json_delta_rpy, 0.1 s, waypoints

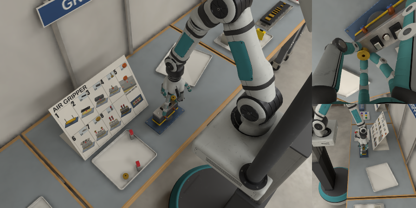R 432 -18 112, 0 -2 -100, 100 -2 0, 25, tips 0 -21 147, 100 -32 140, 11 16 146, -12 17 147, -89 -29 145. Base. Camera -55 656 1217, 38 -44 -81, -74 -67 1

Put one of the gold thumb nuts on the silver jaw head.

{"arm": {"position": {"x": 0.1, "y": 0.1, "z": 1.2}, "grip": 0.19, "thumb": {"thumb_x": 0.0, "thumb_y": -3.1, "thumb_z": 0.1}, "index": {"index_x": -0.1, "index_y": 0.1, "index_z": 0.5}, "middle": {"middle_x": 1.6, "middle_y": 2.0, "middle_z": 0.3}, "ring": {"ring_x": -1.9, "ring_y": 1.9, "ring_z": -0.4}, "little": {"little_x": -1.0, "little_y": 0.0, "little_z": 0.0}}, "base": {"forward": -0.2, "left": 0.2, "turn_left": 0.0}}
